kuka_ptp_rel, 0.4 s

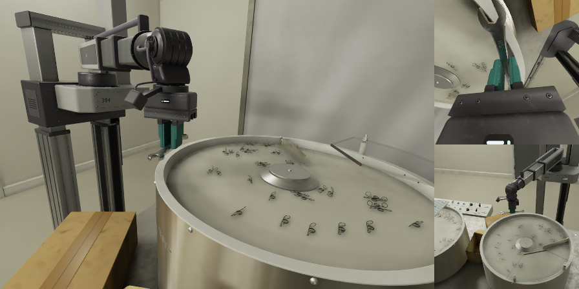R joints 21 118 110 0 -90 51, 636 -224 326, 0 0 -100, -95 -30 0, 13. Torso joints 719. Camera 947 -577 463, -47 83 -29, 86 50 5

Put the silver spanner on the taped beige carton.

PTP_REL {A1 7.23, A2 -8.9, A3 -8.7, A4 -0.10, A5 0.11, A6 -14.77}
GRIP(0.3)
